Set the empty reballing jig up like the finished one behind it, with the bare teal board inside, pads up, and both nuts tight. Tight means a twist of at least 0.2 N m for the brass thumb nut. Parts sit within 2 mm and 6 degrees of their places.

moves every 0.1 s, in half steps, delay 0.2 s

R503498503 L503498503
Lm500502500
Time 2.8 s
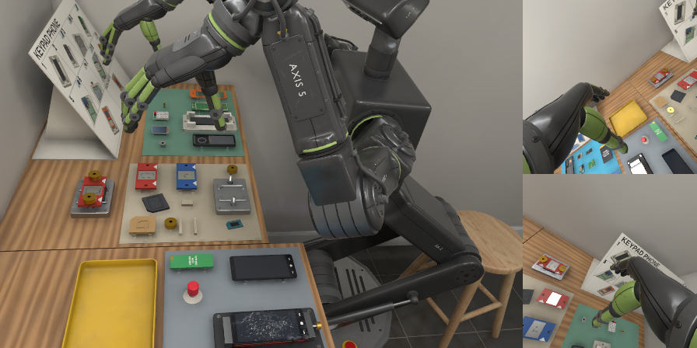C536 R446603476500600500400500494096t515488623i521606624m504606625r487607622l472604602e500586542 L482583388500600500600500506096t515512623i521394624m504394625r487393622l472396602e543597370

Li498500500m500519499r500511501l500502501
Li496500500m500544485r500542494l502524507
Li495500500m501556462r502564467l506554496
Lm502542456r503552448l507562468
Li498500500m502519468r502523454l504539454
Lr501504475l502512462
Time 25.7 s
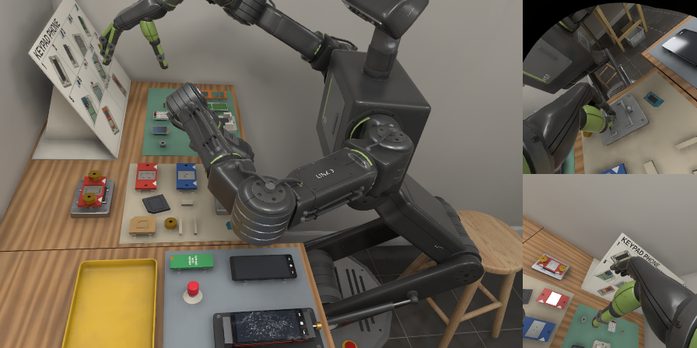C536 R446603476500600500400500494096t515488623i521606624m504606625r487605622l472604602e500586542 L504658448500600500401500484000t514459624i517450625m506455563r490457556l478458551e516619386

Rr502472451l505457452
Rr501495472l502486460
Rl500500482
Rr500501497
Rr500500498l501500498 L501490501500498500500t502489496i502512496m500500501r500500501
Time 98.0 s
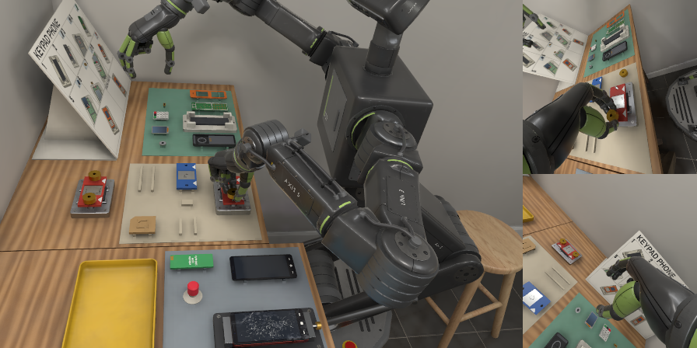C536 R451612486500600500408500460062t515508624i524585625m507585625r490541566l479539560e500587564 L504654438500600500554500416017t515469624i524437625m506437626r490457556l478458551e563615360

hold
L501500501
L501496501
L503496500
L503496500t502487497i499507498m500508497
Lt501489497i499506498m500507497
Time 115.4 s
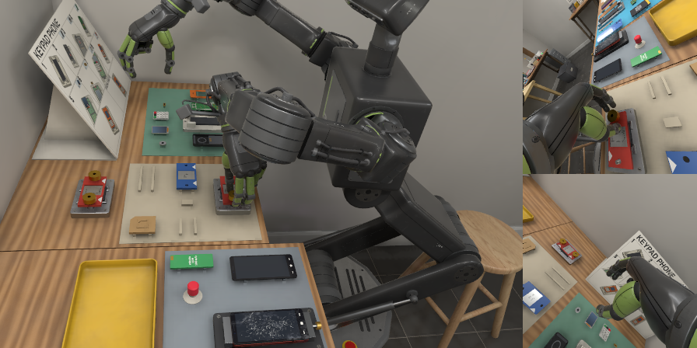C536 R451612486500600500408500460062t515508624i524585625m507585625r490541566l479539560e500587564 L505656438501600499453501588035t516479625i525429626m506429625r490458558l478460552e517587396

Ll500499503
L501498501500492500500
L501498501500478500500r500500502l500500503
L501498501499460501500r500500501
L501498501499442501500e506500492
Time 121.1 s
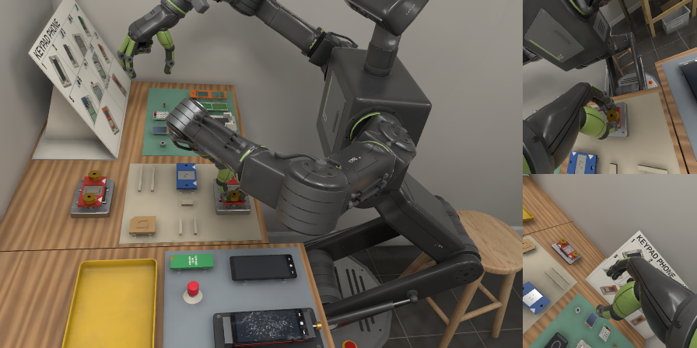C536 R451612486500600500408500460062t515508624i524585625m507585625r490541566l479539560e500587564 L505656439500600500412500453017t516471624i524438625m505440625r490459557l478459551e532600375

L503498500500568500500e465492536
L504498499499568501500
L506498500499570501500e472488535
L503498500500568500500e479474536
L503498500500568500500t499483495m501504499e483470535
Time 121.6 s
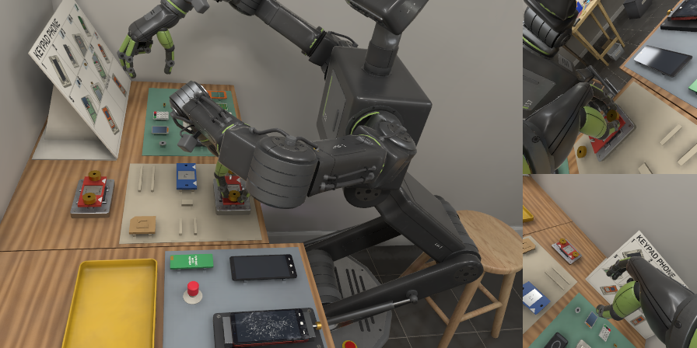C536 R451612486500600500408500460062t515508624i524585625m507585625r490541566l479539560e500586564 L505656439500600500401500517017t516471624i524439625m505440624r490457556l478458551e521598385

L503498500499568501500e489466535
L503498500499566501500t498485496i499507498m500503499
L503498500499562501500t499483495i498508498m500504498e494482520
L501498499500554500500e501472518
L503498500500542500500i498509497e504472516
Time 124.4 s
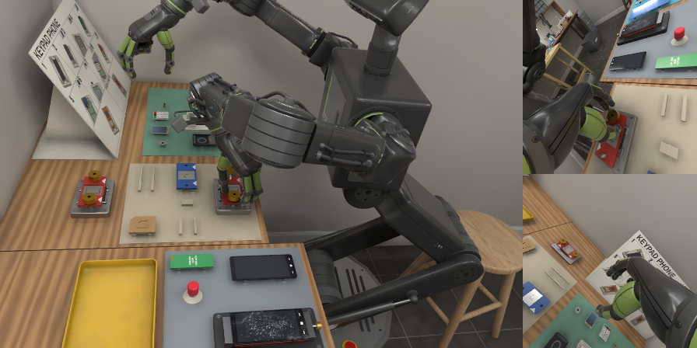C536 R451612486500600500408500460062t515508624i524585625m507585625r490541566l479539560e500587564 L505656439500600500416500554038t515480625i523427626m506427625r490460566l479461560e518588394

L501498501500420500500
L501496501501418501500
L501498501501418501500
L501500501500418500500e541534447
L500498500500418500500
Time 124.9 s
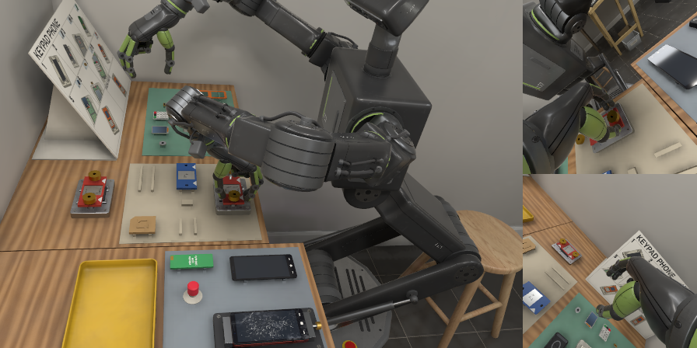C536 R451612486500600500408500460062t515508624i524585625m507585625r490541566l479539560e500587564 L505656439500600500402500479038t515480625i523427626m506427625r490460566l479461560e525590385

L500498500500418500500
L501498501499418501500
L501496501499418501500
L501496501501420501500
L501496501501418501500
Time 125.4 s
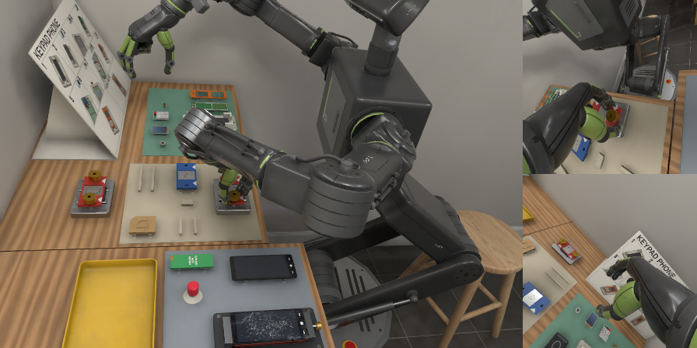C536 R451612486500600500408500460062t515508624i524585625m507585625r490541566l479539560e500587564 L505656438500600499446499416038t515480625i523427626m506427625r490460566l479461560e540597371

L501498501500418500500
L501498501500418500500
L503498500499422501500
L504498502500426500500
L503498503500436500500e531528490
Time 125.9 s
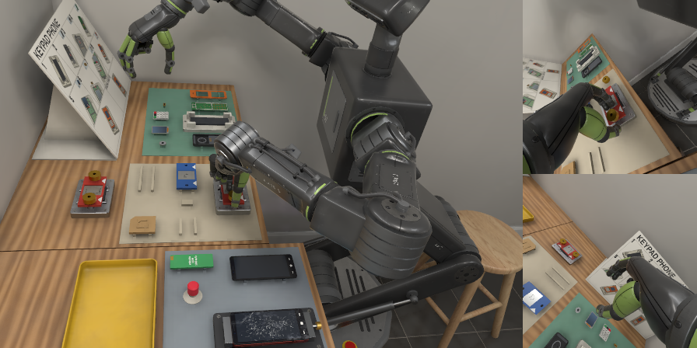C536 R451612486500600500408500460062t515508624i524585625m507585625r490541566l479539560e500587564 L505656438500600499520499402038t515480625i523427626m506427625r490460566l479461560e558604362

L501498501500450500500
L501498501500468500500
L500496503500486500500
L501498501500496500500
L501498501
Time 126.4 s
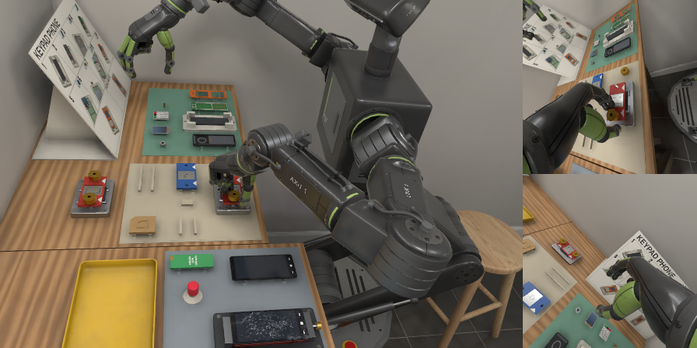C536 R451612486500600500408500460062t515508624i524585625m507585625r490541566l479539560e500587564 L505656438500600500561500421038t515480625i523427626m506427625r490460566l479461560e565609360

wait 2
Lt500495500i500506500m500504501
hold
Lt500495500i500506500m500505500
Lt500495500i500506500m500506500
Lt500496500i500506500m500506500
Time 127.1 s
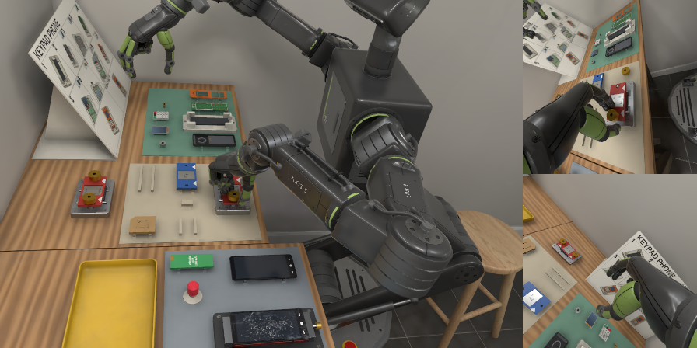C536 R451612486500600500408500460062t515508624i524585625m507585625r490541566l479539560e500587564 L505656438500600500562500421031t515476625i523431626m506430626r490460566l479461560e565609360

Lt500495500i500506500m500505500
Lt499495500i500501500m500506500
Lt499500500m500506499
L501498501499508501500t500494498i499506498m500503498r500500499
L501498501499520501500t501488496i499510497m500505497r500500497l501500497
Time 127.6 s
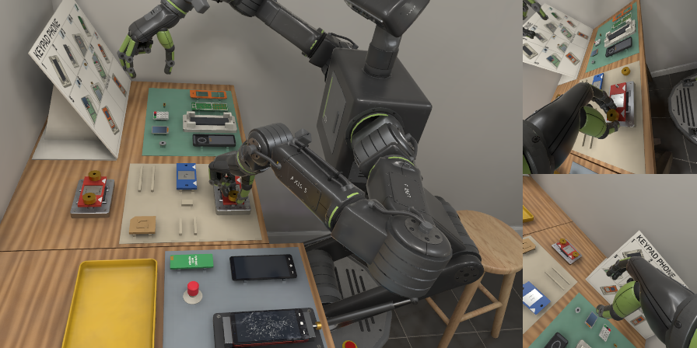C536 R451612486500600500408500460062t515508624i524585625m507585625r490541566l479539560e500587564 L505656438500600500562500421020t515471625i524436626m506437626r490460566l479461560e565609360

L503498503500534500500t502483494i499512496m500507496
L503498503500548500500m500508497r500500497
L503498503500560500500t501487496i498510497m500506497r500500497l501500497
L503496503500566500500e459478512
L503496503499568499500t501486496r500500497
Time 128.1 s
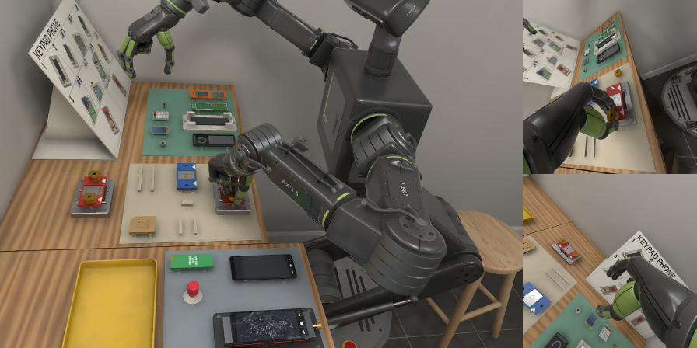C536 R451612486500600500408500460062t515508624i524585625m507585625r490541566l479539560e500587564 L505656438500600500541500409017t515470624i525437626m506438625r490460563l479461557e563609360

L503498503500570500500t502485496i498510497m500507498r500500497l500500498
L504498502500570500500m500506498l500500498
L504498502500570500500i499510497r500499497e443482527
L503498500500568500500t502484495l500499499
L503498500500570500500
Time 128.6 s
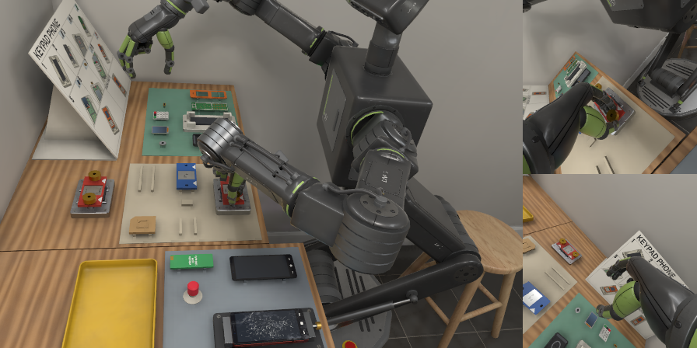C536 R451612486500600500408500460062t515508624i524585625m507585625r490541566l479539560e500586565 L505656439500600500478500402017t515470624i523437626m506438625r490460559l479461553e549604365

L503498500499570499500
L503498500499568499500t503483495i498510497m500507497r499499499l500499499e445486538
L504498502499568501500
L504498502499568501500
L503498500500568500500m500506497r500498499l500499499e455492540
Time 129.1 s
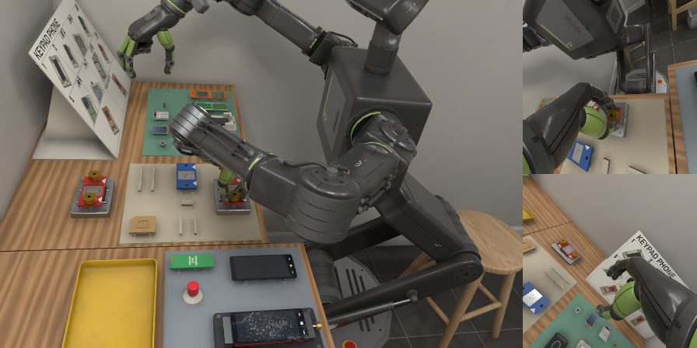C536 R451612486500600500408500460062t515508624i524585625m507585625r490541566l479539560e500587564 L505656439501600500423500437017t515470624i524438626m506439625r490459557l479460552e534600373

L503498500499570499500
L503498500497568500500
L503498500499568501500e469492534
L504498499500568500500
L503498500500568500500e478480532
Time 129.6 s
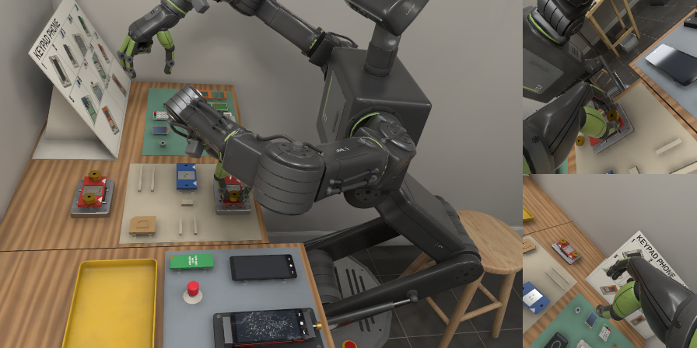C536 R451612486500600500408500460062t515508624i524585625m507585625r490541566l479539560e500587564 L505656439501600499400501497017t516471624i524438626m506439625r490457556l478458551e522599383

L503498500500570500500e483466535
L503498500499570501500e491458534
L501498499499566501500e495470527
L501498499500562500500e495482518
L501496499500554500500e500476517
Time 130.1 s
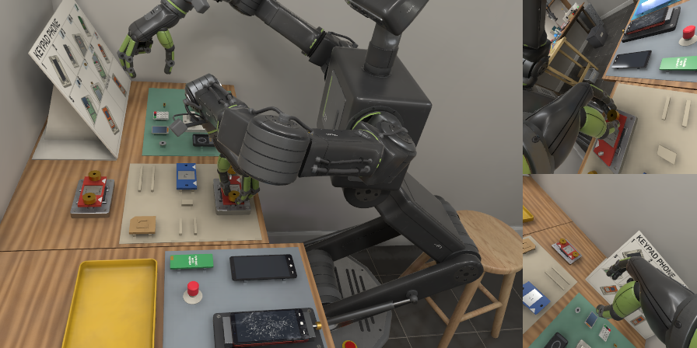C536 R451612486500600500408500460062t515508624i524585625m507585625r490541566l479539560e500587564 L505656439500600500419500559017t516471624i524438626m506439624r490457556l478458551e517592392

L501496499500542500500m499504499e502474514
L501498499500526500500
hold
hold
hold
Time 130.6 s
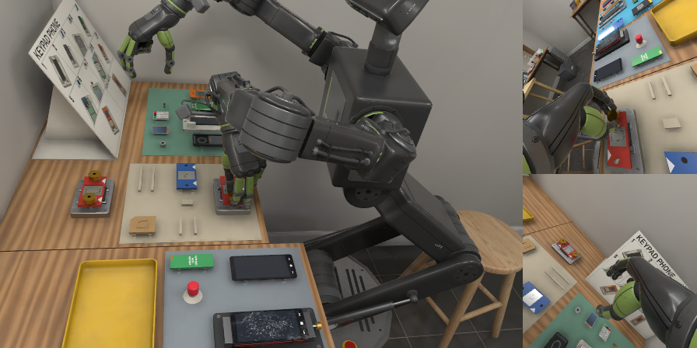C536 R451612486500600500408500460062t515508624i524585625m507585625r490541566l479539560e500587564 L505656439500600500452500588017t516471624i524438626m506439625r490457556l478458551e517587396

Lt500491498i499505499m500502499
Lt501500500i500500501m501500500
Lt500502500i500498500m500498500
Lt500504500i500496500m500496500
L501498501500500500500t499509500i500489499m499488500r500501502l500501501
L501498501t499509499m500489500r500504503l501502505
Lt499504499i500494499r500501505l500501504
Lt499500500r500501504l501502504
